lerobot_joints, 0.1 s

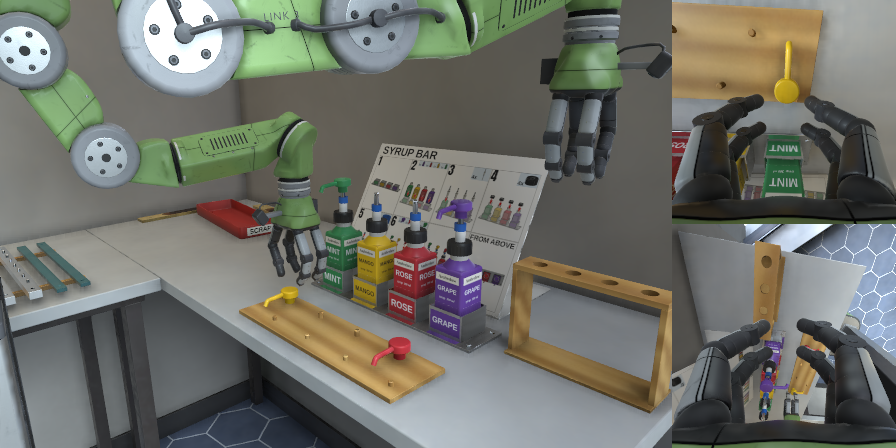R joints 12 11 72 30 121 147 -89, 570 -304 1101, 0 0 -100, -95 -30 0, 29, tips 18 -22 147, 18 22 147, -18 23 147, -18 -22 147. L joints -9 -21 37 81 139 120 66, 407 148 865, 0 0 -100, -15 99 0, 44, tips 18 30 147, 18 -30 146, -18 -30 146, -18 29 146. Torso joints 837. Base. Camera -41 -700 1220, 51 82 -27, 84 -54 -3
{"right_j1.pos": 12.3, "right_j2.pos": 10.6, "right_j3.pos": 71.9, "right_j4.pos": 29.9, "right_j5.pos": 120.9, "right_j6.pos": 146.6, "right_j7.pos": -88.9, "right_grip.pos": 23, "right_thumb_x.pos": 18.1, "right_thumb_y.pos": -22.3, "right_thumb_z.pos": 146.7, "right_index_x.pos": 18.4, "right_index_y.pos": 22.2, "right_index_z.pos": 146.5, "right_middle_x.pos": -18.4, "right_middle_y.pos": 22.6, "right_middle_z.pos": 146.8, "right_ring_x.pos": -18.4, "right_ring_y.pos": -22.3, "right_ring_z.pos": 146.5, "left_j1.pos": -8.6, "left_j2.pos": -21.1, "left_j3.pos": 37.4, "left_j4.pos": 80.9, "left_j5.pos": 139.0, "left_j6.pos": 120.1, "left_j7.pos": 66.1, "left_grip.pos": 35, "left_thumb_x.pos": 18.2, "left_thumb_y.pos": 29.9, "left_thumb_z.pos": 146.6, "left_index_x.pos": 18.4, "left_index_y.pos": -30.4, "left_index_z.pos": 146.4, "left_middle_x.pos": -18.4, "left_middle_y.pos": -29.6, "left_middle_z.pos": 146.4, "left_ring_x.pos": -18.4, "left_ring_y.pos": 29.3, "left_ring_z.pos": 146.2, "t1.pos": 836.7, "forward.pos": 0.0, "left.pos": 0.0, "turn_left.pos": 0.0}

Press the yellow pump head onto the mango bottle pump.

{"right_j1.pos": 12.3, "right_j2.pos": 10.6, "right_j3.pos": 71.8, "right_j4.pos": 29.9, "right_j5.pos": 121.0, "right_j6.pos": 146.5, "right_j7.pos": -88.9, "right_grip.pos": 23, "right_thumb_x.pos": 18.1, "right_thumb_y.pos": -22.3, "right_thumb_z.pos": 147.0, "right_index_x.pos": 18.4, "right_index_y.pos": 22.4, "right_index_z.pos": 146.9, "right_middle_x.pos": -18.4, "right_middle_y.pos": 21.9, "right_middle_z.pos": 146.9, "right_ring_x.pos": -18.4, "right_ring_y.pos": -22.1, "right_ring_z.pos": 146.5, "left_j1.pos": -8.2, "left_j2.pos": -20.1, "left_j3.pos": 34.6, "left_j4.pos": 79.7, "left_j5.pos": 141.4, "left_j6.pos": 115.8, "left_j7.pos": 67.2, "left_grip.pos": 35, "left_thumb_x.pos": 18.2, "left_thumb_y.pos": 29.8, "left_thumb_z.pos": 146.6, "left_index_x.pos": 18.4, "left_index_y.pos": -30.9, "left_index_z.pos": 146.6, "left_middle_x.pos": -18.4, "left_middle_y.pos": -29.7, "left_middle_z.pos": 146.4, "left_ring_x.pos": -18.4, "left_ring_y.pos": 28.7, "left_ring_z.pos": 146.4, "t1.pos": 836.7, "forward.pos": 0.2, "left.pos": 0.1, "turn_left.pos": 0.0}
